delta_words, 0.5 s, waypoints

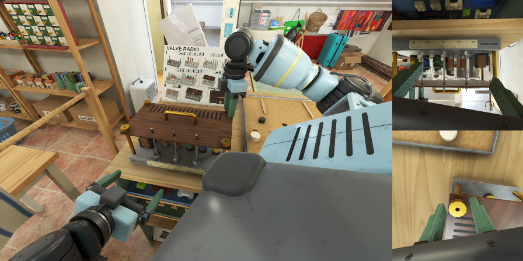R 116 312 487, 0 100 0, 16 0 -99, 39. L -146 365 224, 21 45 87, -92 -20 33, 110. Base. Head -55 40. Camera 1320, 0 64 77, 100 0 0

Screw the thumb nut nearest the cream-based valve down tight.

R right 0 ccw 3 L right 0 B500500500 E500500
